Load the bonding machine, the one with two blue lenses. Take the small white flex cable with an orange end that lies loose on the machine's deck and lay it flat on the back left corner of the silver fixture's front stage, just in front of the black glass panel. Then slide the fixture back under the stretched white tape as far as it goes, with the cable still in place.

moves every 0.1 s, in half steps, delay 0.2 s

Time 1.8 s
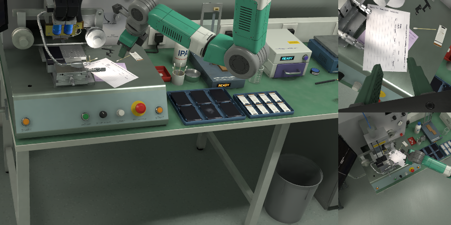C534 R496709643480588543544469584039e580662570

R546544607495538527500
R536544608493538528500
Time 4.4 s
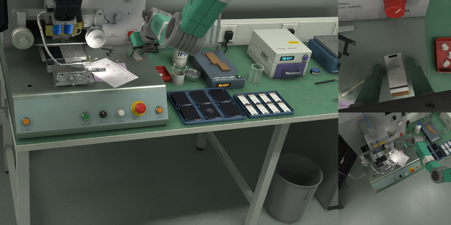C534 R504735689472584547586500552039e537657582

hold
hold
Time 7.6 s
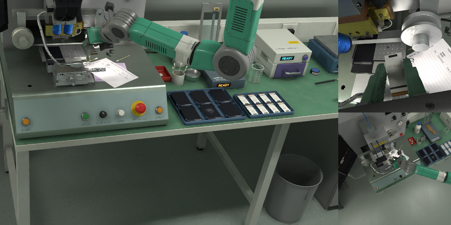C534 R463704639452564561583509555028e570663567

R451520494497512503500
R459524491489512499500
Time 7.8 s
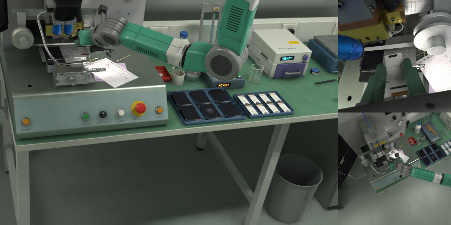C534 R457705639452558566585512551028e564663566

R465528489483510496500
R474530486476508492500
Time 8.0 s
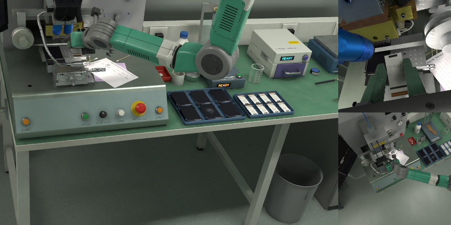C534 R452707638455558567587513548028e558663565

R478530482472506490500
R484530482471504492500
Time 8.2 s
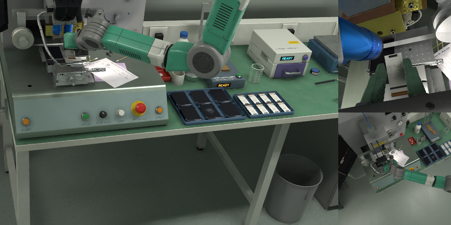C534 R448710637458562566589515543028e552662565

R487528482469504493500
R492524485473504492500
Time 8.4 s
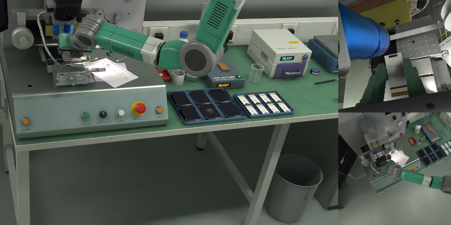C534 R446713636461570560590516540028e547662565

R492516488480504493500e466492496
R496508493489502497500
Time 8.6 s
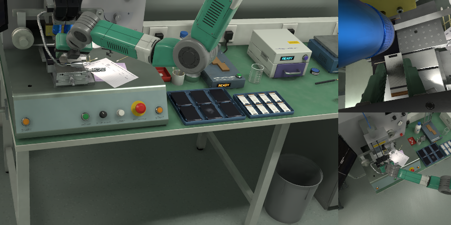C534 R444716634464577553591518537028e543661565

hold
hold
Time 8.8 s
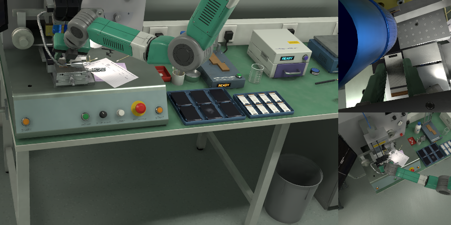C534 R443718633467581548592518534028e539660565

R500500500
hold
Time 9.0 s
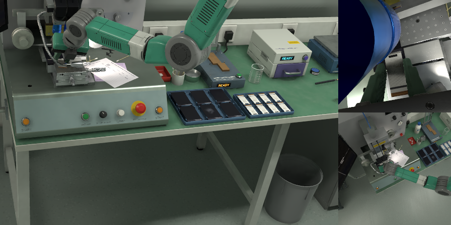C534 R443718632467582546592518534028e538660565

R500500500500500500507
hold
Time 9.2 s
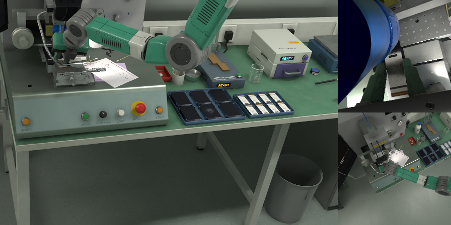C534 R443718632467582546592518533028e538660565

hold
hold
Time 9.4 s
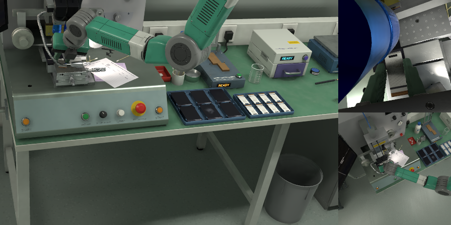C534 R443718632467582546592518534035e538660565

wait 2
R507490496503498497500
R517478492507496496500
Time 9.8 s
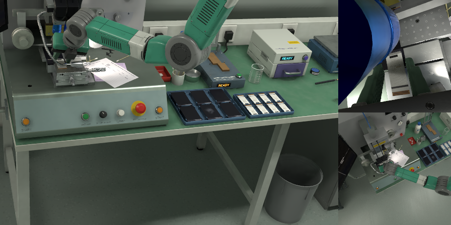C534 R443718632467582546592518534035e538660565

R529466484512496495500
R538462482515496492482
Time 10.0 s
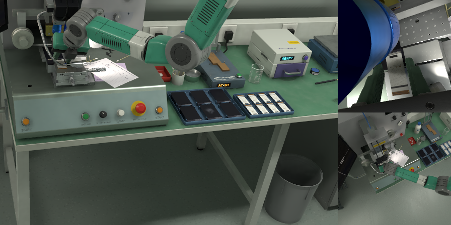C534 R443717632467582547592517534035e539660564

R544464471516496491500
R548472464519496491474
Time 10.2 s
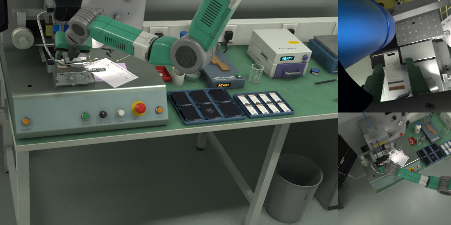C534 R446714631468581549592515536035e543661564

R553496454520496495500
R552520450519498497500
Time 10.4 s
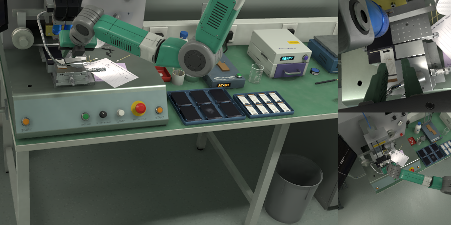C534 R451710628470579553592510538016e549662564

R547548454516500499500
R536564462511500501500
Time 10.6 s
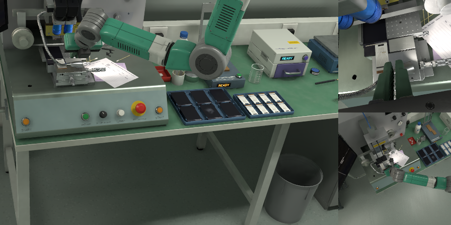C534 R456709623470576558591505540005e556663565

R527578473508498500500
R516578485
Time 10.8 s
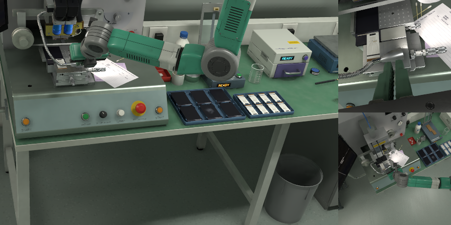C534 R461713618471572562591502540005e563663565

R508570500503498500500
R502556514501498499500
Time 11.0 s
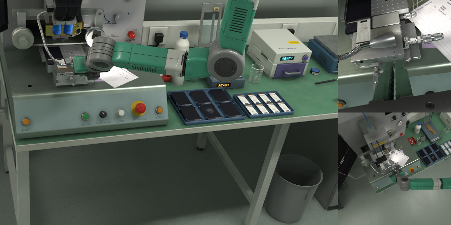C534 R464721615470570565591501541005e566663566

R496532522
R492510527
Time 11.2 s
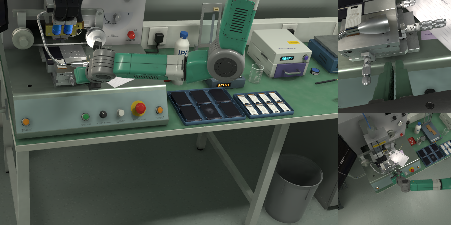C534 R465728615470569565591501541005e565663565

R490502528
R489500529500500500500
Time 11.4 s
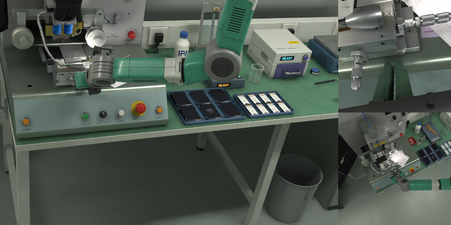C534 R465732617470569565591500542005e563663565

R487500533
R487498536
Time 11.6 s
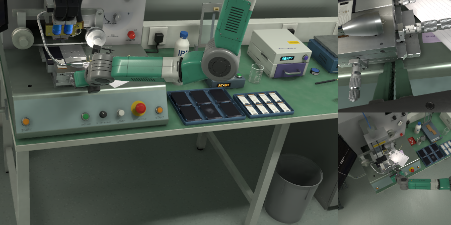C534 R464733620470570565591500542005e561663565

R490498528
R492498521
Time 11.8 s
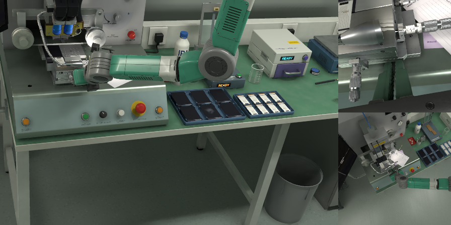C534 R463733623470570565591500542005e559663565

R494500514
R497500511
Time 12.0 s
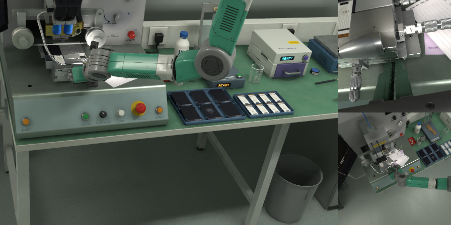C534 R461733626470570565591500542005e557663565

R498500507
R498500507
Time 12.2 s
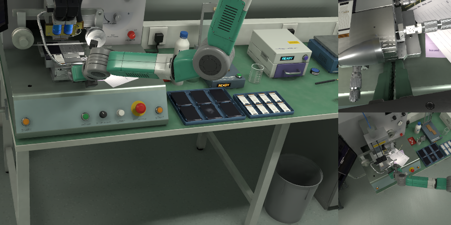C534 R461733628470570565591500542005e556663565

R498500507
R498500507
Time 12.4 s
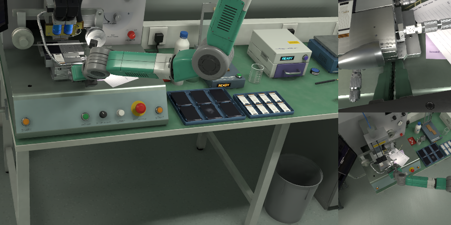C534 R461733628470570565591500542005e556663565

R498500504
R497500506
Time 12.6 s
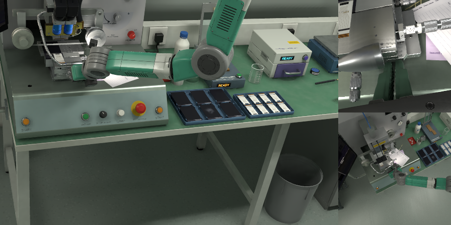C534 R461733629470569565591500542005e556663565

hold
hold
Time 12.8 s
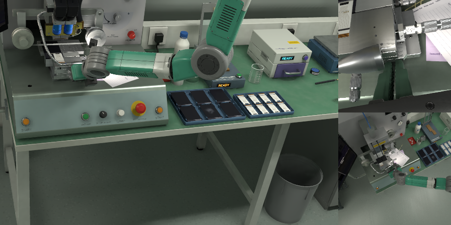C534 R461733629470569565591500542005e555663565

R508494485499500499500
R517486463496498498506
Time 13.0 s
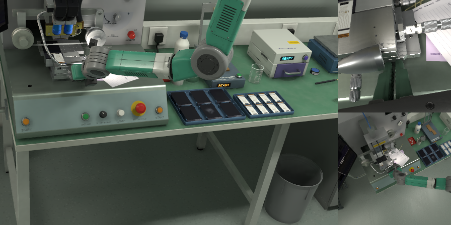C534 R461733629470570565591500542005e555663565

R528476445492496497500
R529466446489496494527
